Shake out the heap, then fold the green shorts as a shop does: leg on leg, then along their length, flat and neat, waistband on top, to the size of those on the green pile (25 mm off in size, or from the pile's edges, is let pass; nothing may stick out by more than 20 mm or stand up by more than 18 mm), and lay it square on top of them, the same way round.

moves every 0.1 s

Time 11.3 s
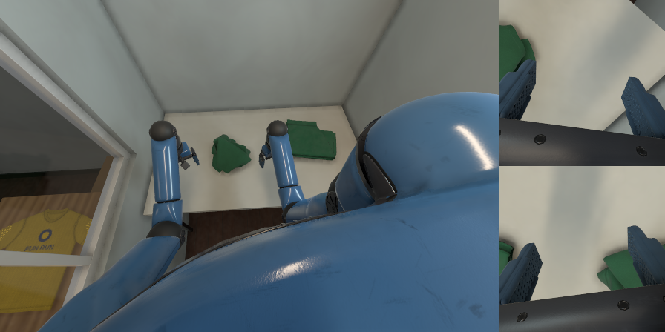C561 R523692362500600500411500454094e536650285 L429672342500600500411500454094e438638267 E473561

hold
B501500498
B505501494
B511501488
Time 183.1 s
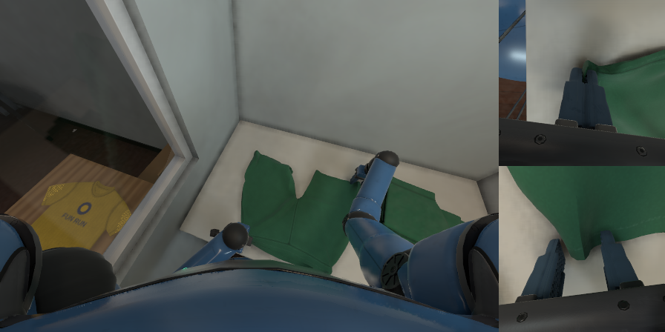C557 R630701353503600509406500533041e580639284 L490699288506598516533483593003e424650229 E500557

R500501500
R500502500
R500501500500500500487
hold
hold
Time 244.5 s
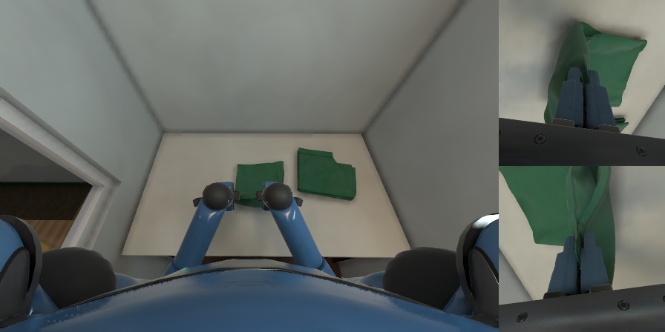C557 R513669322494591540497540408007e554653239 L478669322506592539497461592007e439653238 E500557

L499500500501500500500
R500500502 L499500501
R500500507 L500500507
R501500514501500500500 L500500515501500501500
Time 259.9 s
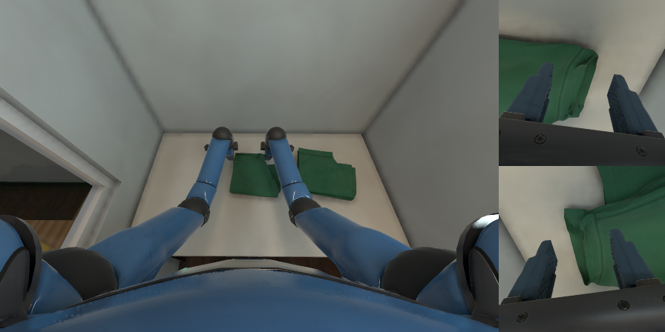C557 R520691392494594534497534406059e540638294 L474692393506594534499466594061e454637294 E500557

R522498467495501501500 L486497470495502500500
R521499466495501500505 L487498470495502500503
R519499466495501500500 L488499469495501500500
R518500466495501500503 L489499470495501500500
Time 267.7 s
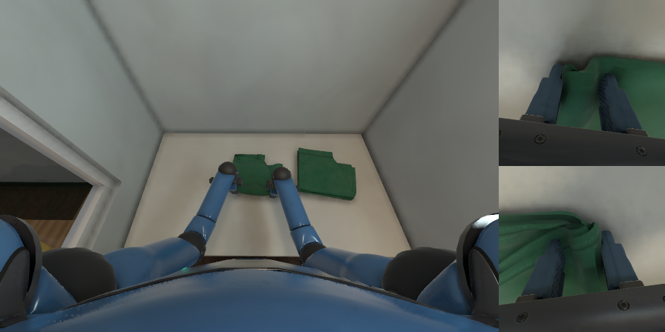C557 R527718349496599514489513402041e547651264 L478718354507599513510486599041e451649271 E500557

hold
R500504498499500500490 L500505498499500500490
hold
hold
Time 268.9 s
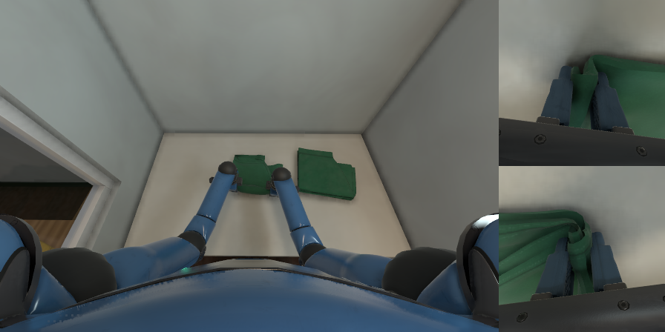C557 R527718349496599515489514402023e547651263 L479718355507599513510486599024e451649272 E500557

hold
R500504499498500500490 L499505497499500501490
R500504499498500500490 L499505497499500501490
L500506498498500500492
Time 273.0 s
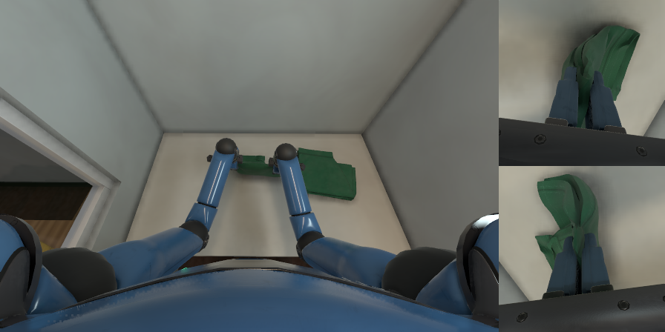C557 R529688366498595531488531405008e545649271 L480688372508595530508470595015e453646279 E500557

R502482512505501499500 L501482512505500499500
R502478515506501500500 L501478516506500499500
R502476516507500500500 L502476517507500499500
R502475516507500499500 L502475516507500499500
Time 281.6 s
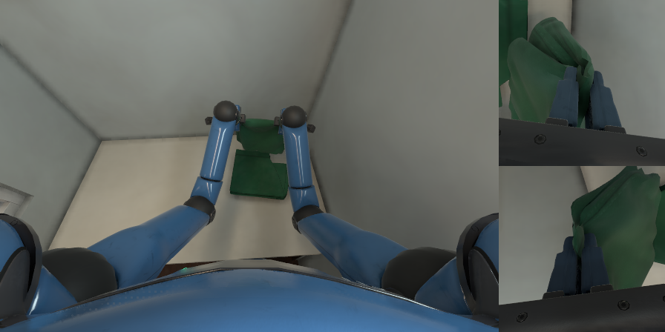C557 R533644396503577564489564424008e543640290 L484644401510577563505436577014e458636295 E500557

R502507514 L502506513
R502508512500499500500 L501508512
R501510512 L501511511
R501514512 L501514511
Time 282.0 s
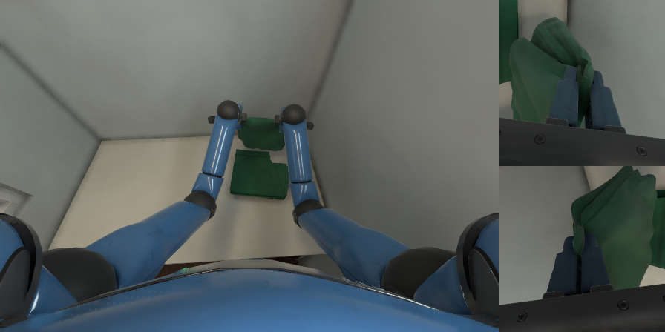C557 R534648402502577564490564424008e543638294 L485649407509577564504436577014e459633298 E500557

R501516509 L501516509
R501517505 L500517506
R500517499 L500516500
R500516494 L499515494
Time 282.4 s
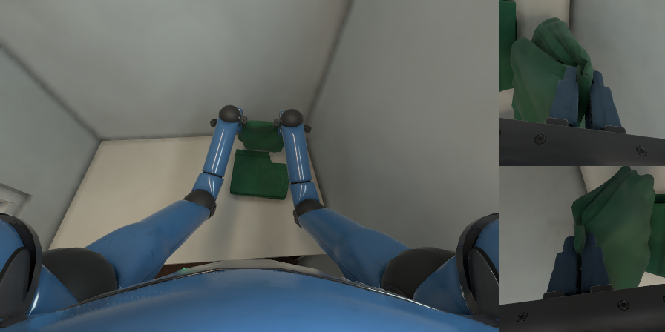C557 R534657405502577564490564424008e544639292 L485656410509576564504436577014e459633298 E500557

R499515489 L499515489
R499514487 L499514486
R499512486 L499513485
R499511485 L499511486
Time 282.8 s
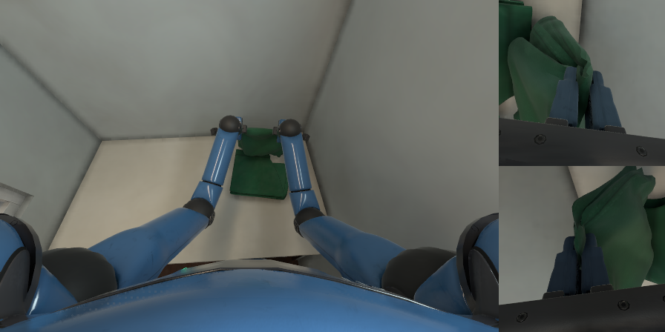C557 R533663400502577564490564424008e544642287 L485663405509576564504436576014e457638293 E500557

R499510484 L498510485
R498509483 L498509483
R498508482 L498508482
R499509482 L498508482
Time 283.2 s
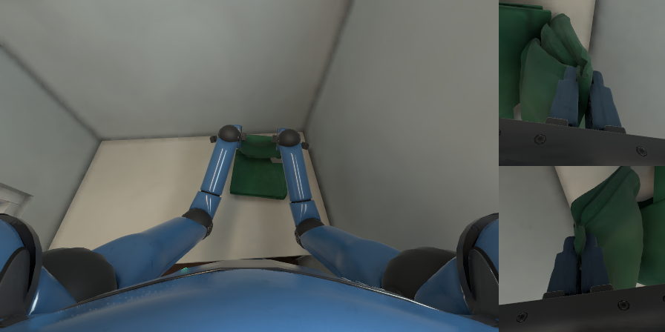C557 R533667393502577564490564424008e545646279 L485667398509576564504436576014e456642285 E500557

R499509483501500500500 L499509483
R499510484 L499510484501500499500
R499511485501501500500 L499511484
R499511485 L499511484501500500500
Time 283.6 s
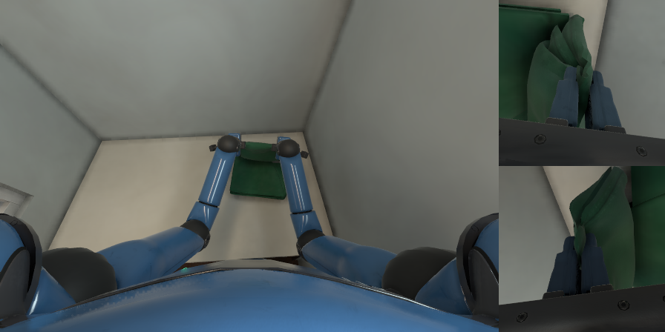C557 R532672385502576565490565425008e546649271 L484672390510576565503435576014e454646278 E500557

R499511485502500500500 L498511485
R499511485 L498511485501500500500
R499511485 L499511485
R499511485501500500500 L499511485501500500500
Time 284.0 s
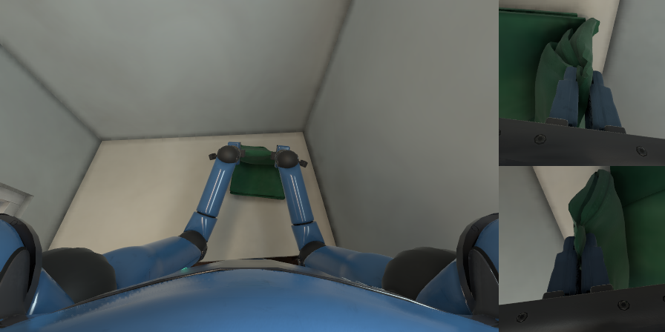C557 R532678379502575566490566426008e547651263 L483678383510575566503434575014e452649271 E500557

R499511485502500500500 L499511486502500500500
R499511486502500500500 L499511486
R499512486502500500500 L499512485502500499500
R499512486502500500500 L498512485502500499500
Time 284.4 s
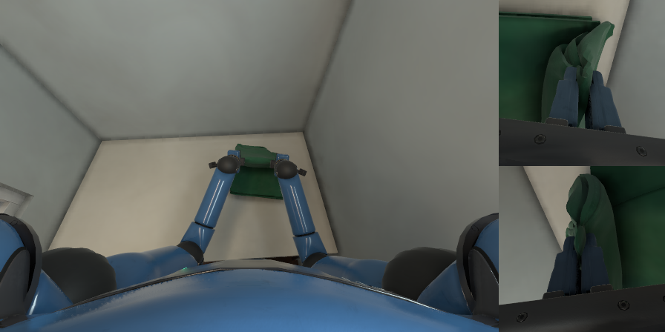C557 R531683372502573568490568427008e548652255 L483683377510573567503432573014e450651263 E500557

R499512486502500500500 L498512486502500500500
R499512486502500500500 L499512486502499500500
R499512486502500499500 L499512486502499500500
R499512485502500500500 L499512486502500500500
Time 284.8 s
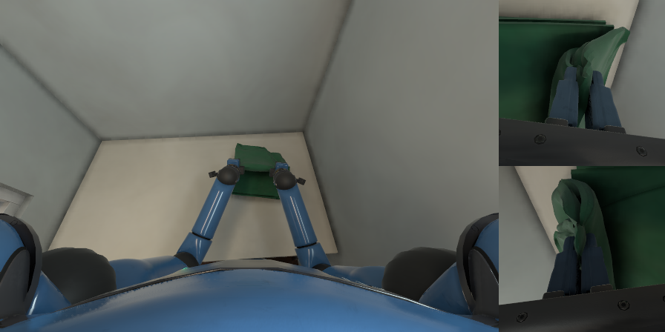C557 R531689366502571570491570429008e550653248 L482689371509571570502430571014e448652256 E500557

R499512485 L499512486
R499512486 L499512485
R499512486 L498513485
R499512486 L498512486
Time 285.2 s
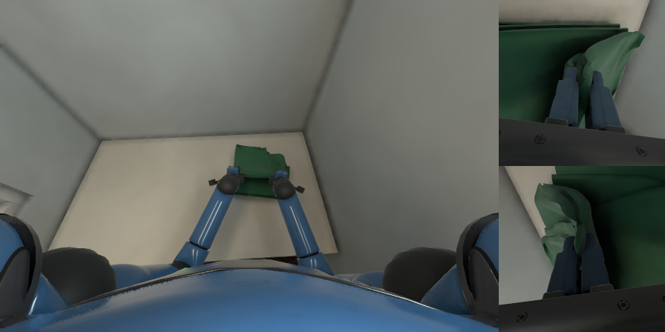C557 R530694360502571571490571430008e552653242 L482694365510570571502429570014e445653250 E500557

R499510489 L499510489
R499507492 L500507492
hold
R500501499
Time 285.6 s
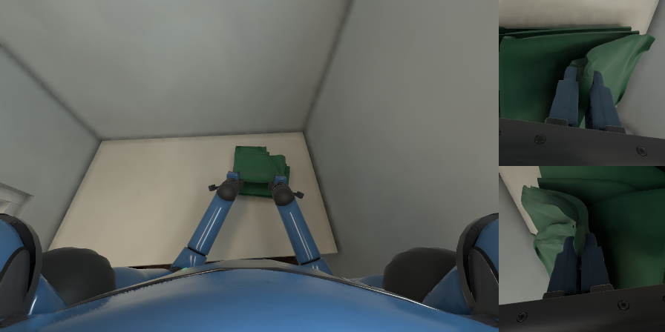C557 R530698356502571571490571430008e553653239 L482698361509570570502429570014e444653246 E500557

hold
hold
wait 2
R501499499
hold
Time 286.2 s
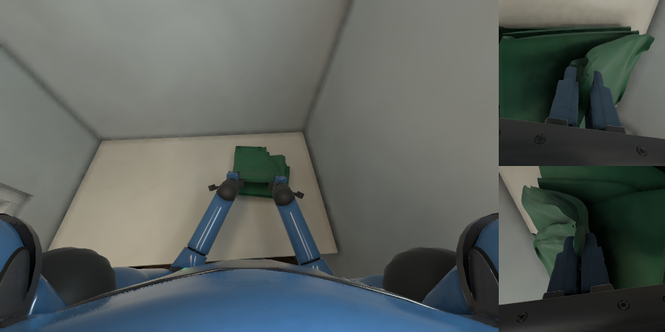C557 R530698356502571571490570430008e553653239 L482698361510570570502429571014e444653247 E500557

hold
hold
R501501498 L500501498
R501502496 L500503496
R501504495 L501504494
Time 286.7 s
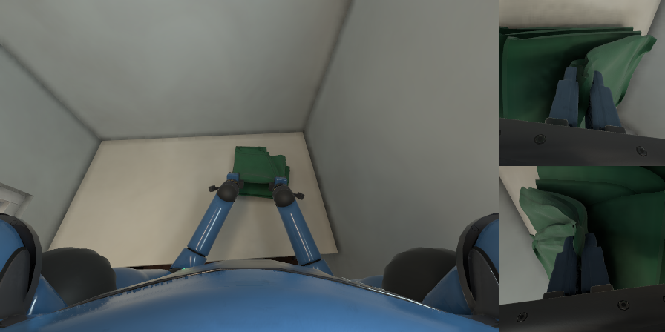C557 R530699355502571571490571430008e553653238 L482699360510570570502429571014e444653246 E500557

R501505494 L501505494
R501506493 L501506493
R501506493 L501506493
R502506493500501500500 L501506493
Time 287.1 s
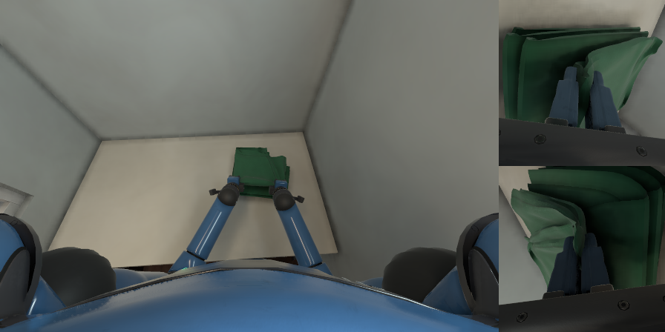C557 R531702353502571571490571430008e554653236 L482702357509570570502429571014e443653244 E500557

R502505494 L501505494
R501504495 L501504495499501500500
R500503496 L501503496
L500502497
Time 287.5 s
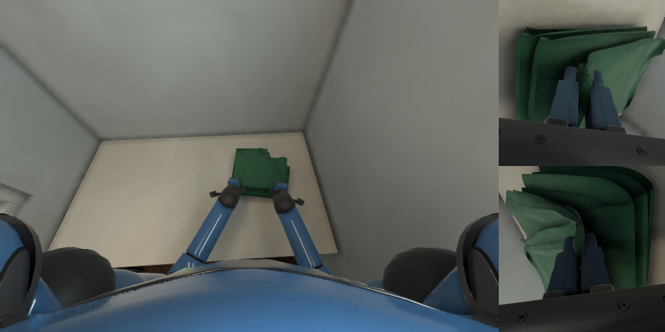C557 R531703351503571571490571430008e554652234 L483703356510571570503430571014e442653243 E500557

R501500499
R501500499
hold
R500500499
R500501497 L500500500
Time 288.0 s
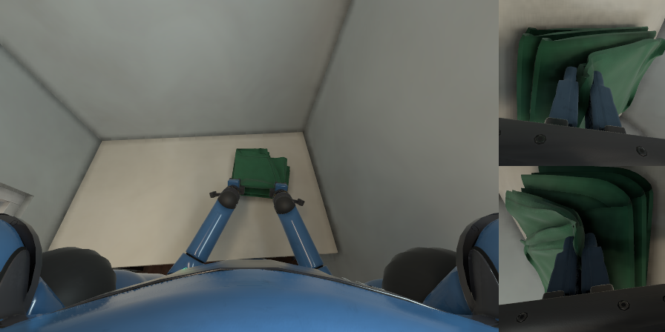C557 R531704351503571571490571430008e554652234 L483704355510571570503430571014e442653243 E500557

R499502496501500499500 L500501499
R499503495 L499502499501499500500
R499503495 L499502499
R500502497
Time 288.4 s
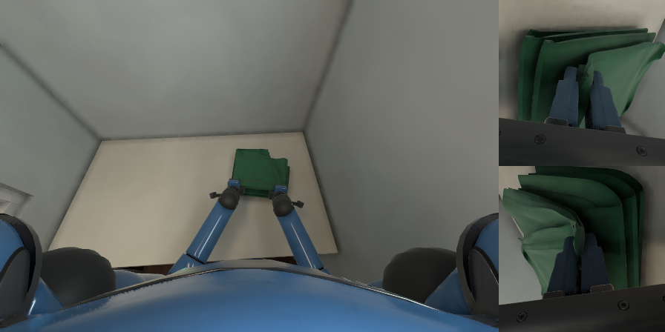C557 R531705349503570571490571431008e555652232 L482704355509570571502429570014e442653242 E500557

R500501498
hold
hold
R500498499499500500514 L500499500499500500515
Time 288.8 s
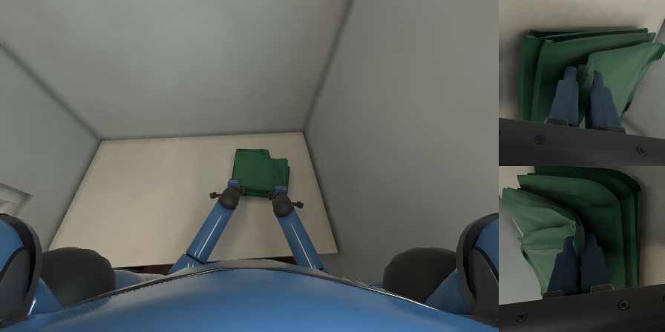C557 R531705349503570571491571431008e555652232 L482704355509570570502429571014e442653242 E500557

R500496500499500501520 L500497500499500500514
R500495500 L500495500
R500494500499500500534 L500495499500500500521
R500494500 L500496499
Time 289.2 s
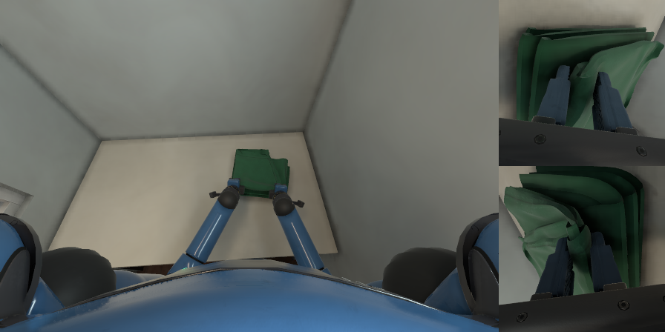C557 R531703349503571570490570429023e555652232 L482703355509571570502430571028e442653242 E500557

R500494500500499500534 L500495500500500499528
R500494500 L499495500
R500495500 L499495500
R500497500
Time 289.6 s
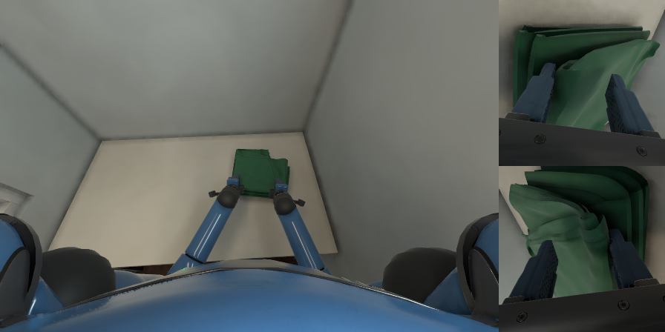C557 R531701349502571570491570429057e555652232 L482701355510571570502430571056e442653242 E500557

hold
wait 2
R500500497 L500499497
R501499493 L499499493500501501500
R501499488 L498499489
